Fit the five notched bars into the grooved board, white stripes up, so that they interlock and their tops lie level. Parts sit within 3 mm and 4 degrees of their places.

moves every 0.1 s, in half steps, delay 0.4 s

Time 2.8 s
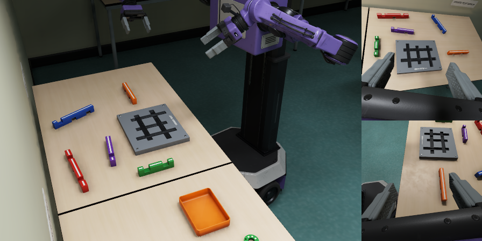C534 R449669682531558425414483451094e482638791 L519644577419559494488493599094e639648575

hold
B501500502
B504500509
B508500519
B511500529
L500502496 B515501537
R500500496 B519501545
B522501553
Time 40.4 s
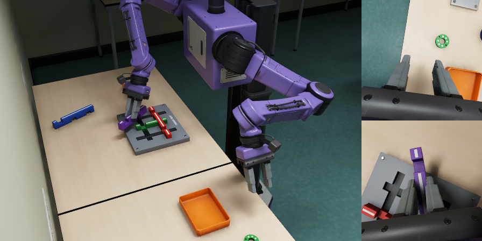C534 R448712573471588463421500561019e450606653 L554701458516591461408500462042e608671531

R535502568502548501500
R529506560502542501500
R524512549503534499500
R517516536501526498500
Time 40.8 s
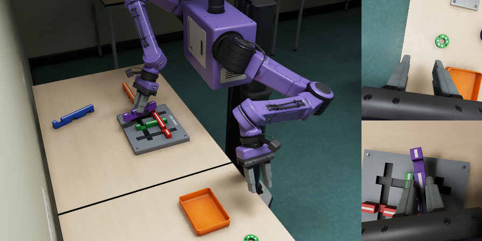C534 R454712584462588472441501581019e452603654 L553701459516591461408500462042e608671531

R511522522e501508480
R505522512500508500500e501508480
R503518504
R502512501500502500500
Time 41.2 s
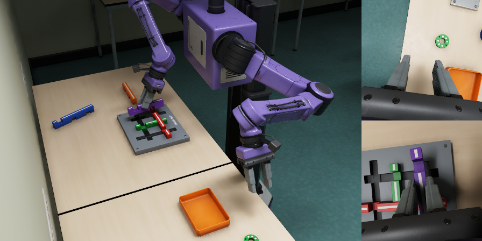C534 R458713593457588480458500591019e452603652 L554701459516591461408500462042e608671531

hold
hold
hold
R500508500
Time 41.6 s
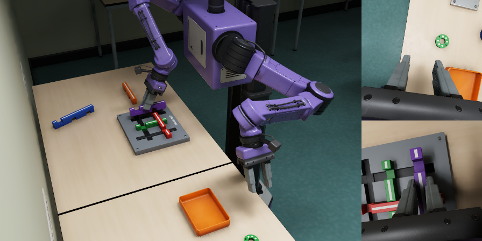C534 R459716594457588482462500592019e452604650 L554701458516591461408500462042e608670531

R500516500
R500522500
R500526500
R502524501
R502524501
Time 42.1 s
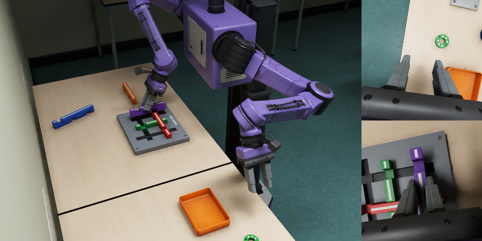C534 R459717594457588482462500593019e452604650 L554701459516591461408500462042e608670531

R500522500
R500520500
R500516500
R500514500
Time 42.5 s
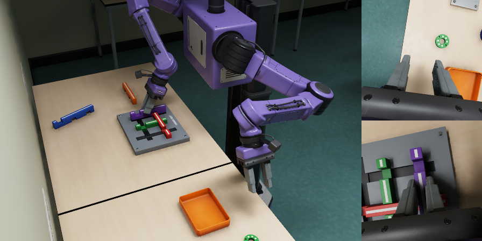C534 R459721594457588482462500593019e451607647 L553701459516591461408500462042e608670531

hold
hold
hold
R499502502500500500523
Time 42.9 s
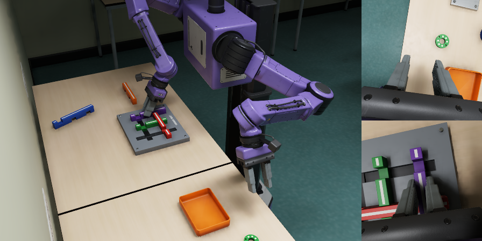C534 R459724594457588482462500593019e451610645 L553701459516591461408500462042e608670531

hold
hold
R500500500
hold
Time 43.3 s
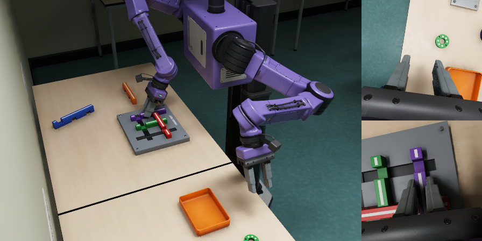C534 R459725594457588482462500593024e451610645 L554701459516591461408500462042e608670531

hold
R502476501
R499454502
R490430502500498500500
R473424504500496500514e511446560
R440440507500490500500e502456573
